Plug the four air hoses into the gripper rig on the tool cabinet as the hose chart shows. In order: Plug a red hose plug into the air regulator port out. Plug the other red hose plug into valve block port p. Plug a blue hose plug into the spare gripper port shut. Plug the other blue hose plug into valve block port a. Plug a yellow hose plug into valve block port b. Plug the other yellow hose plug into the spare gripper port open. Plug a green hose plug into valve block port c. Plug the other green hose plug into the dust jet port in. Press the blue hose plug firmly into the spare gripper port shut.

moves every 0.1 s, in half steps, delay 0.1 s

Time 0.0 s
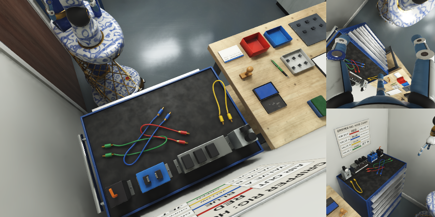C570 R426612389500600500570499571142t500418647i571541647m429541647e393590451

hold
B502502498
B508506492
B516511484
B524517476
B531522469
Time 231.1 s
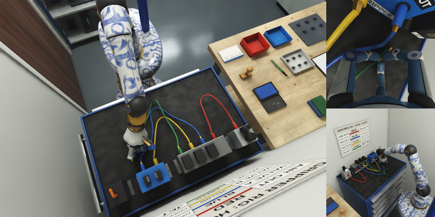C570 R470694274487585450405474481010t500489632i513508630m489507632e461603377

R478490509t500503498i499499500
R483490507
R488492505
R492496503m505496497
hold
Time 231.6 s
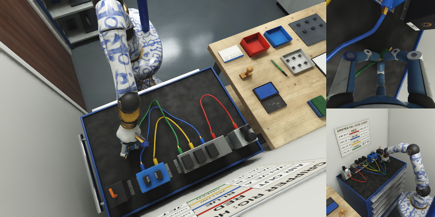C570 R465691276487585450405474481010t500489632i513507630m489507632e459601379

R500498500
R500498500
Rt500504497i498499499m506496496
hold
R500488500
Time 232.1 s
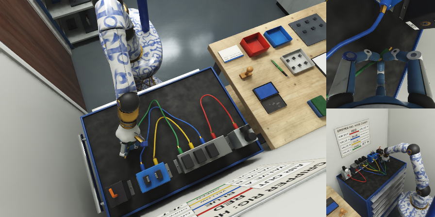C570 R465691276487586450405474481009t500489633i512507630m489507632e459601379

R500468500t500504498i499500500m505496497
R499454502
R500450500
R500448500500494500500
R496442498499482502500t500505497i498499500m507495496
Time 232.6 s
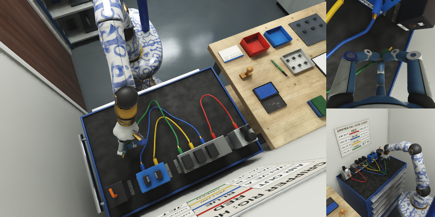C570 R465679276488585449406474479009t500489633i512507630m489507633e457599383

R482452491497472501500
R466472479496462500500t500504497i500499500m506496496
R453494470496456500500i500499500m506496496
R445506466494454499500t500505497
R450520466495456497500i499499500e427520471
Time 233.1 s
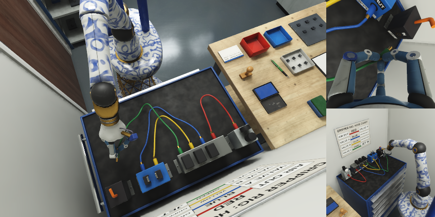C570 R456673270506583445419472449008t500489633i511506630m490507633e446599383

R461536467495456497500i499500500
R473546464495460497500
R485548459495472497500
R494540459496484498500
R501528462
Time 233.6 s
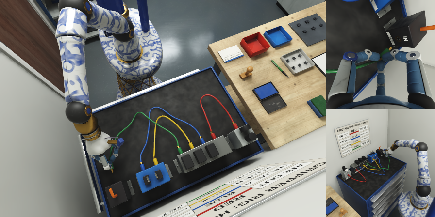C570 R450684260523581446436470429008t500490633i511507630m490507633e431608372

R504514473
R504506482
R504502488
R504498493
hold
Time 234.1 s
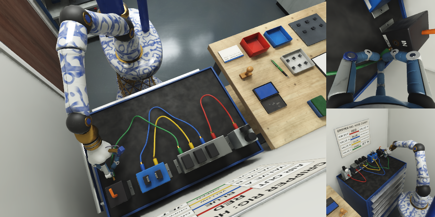C570 R452686255524581446437470429008t500490633i511507630m490507633e432612367

R500500500
hold
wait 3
R502496496
R505496494
R507496495
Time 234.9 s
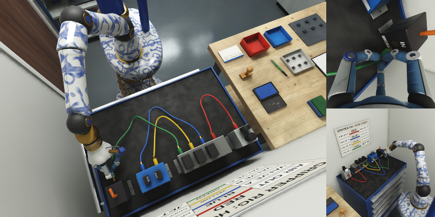C570 R452685254523580446436470429008t500490633i511507630m490507633e432612367

R507496495
R505496494
R504498493
R502500492
R504500493
